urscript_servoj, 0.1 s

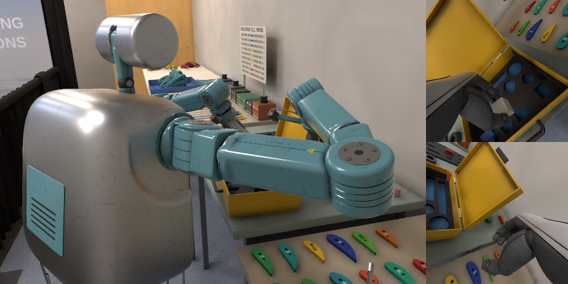R joints 91 89 -63 138 74 -77 51, 429 -333 982, 0 0 -100, 100 0 0, 44, tips 15 17 125, 21 76 126, 4 76 125. L joints 92 8 -75 106 62 -94 50, 441 -50 923, -13 20 -97, -75 62 22, 25, tips 14 -27 124, 21 -66 126, 5 -67 125. Torso joints 213. Base. Camera -363 -716 1347, 69 65 -33, 68 -74 -5
servoj([1.5951, 1.5465, -1.0915, 2.4120, 1.2904, -1.3473, 0.8907]) # right
rq_move(139) # right
set_thumb([0.015, 0.017, 0.125]) # right
set_index([0.021, 0.076, 0.126]) # right
set_middle([0.004, 0.076, 0.125]) # right
servoj([1.6020, 0.1475, -1.3004, 1.8558, 1.0810, -1.6483, 0.8723]) # left
rq_move(188) # left
set_thumb([0.014, -0.027, 0.124]) # left
set_index([0.021, -0.066, 0.126]) # left
set_middle([0.005, -0.067, 0.125]) # left
set_torso([0.213])
set_base([0.000, 0.000, 0.0000])

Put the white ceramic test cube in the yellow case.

rq_move(140) # right
set_thumb([0.015, 0.018, 0.125]) # right
set_index([0.021, 0.076, 0.125]) # right
servoj([1.5824, 0.0904, -1.3317, 1.8418, 1.0448, -1.6424, 0.9084]) # left
rq_move(228) # left
set_thumb([0.016, -0.046, 0.118]) # left
set_index([0.020, -0.052, 0.121]) # left
set_middle([0.005, -0.059, 0.122]) # left
